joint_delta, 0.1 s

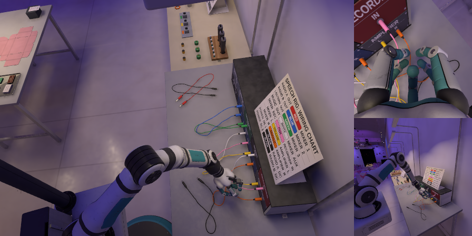R joints -23 53 96 -67 38 -87, 664 100 997, 40 -45 -80, -87 10 -49, 27, tips 0 -24 147, 23 -8 147, 11 15 146, 12 -17 93, -18 -6 147. Torso joints 876. Base. Camera 460 -197 2225, 2 54 -84, 96 -24 -13

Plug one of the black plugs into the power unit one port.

R489533433659585503499t500500500i500500500m500500500r500500500l500500500 B500500500
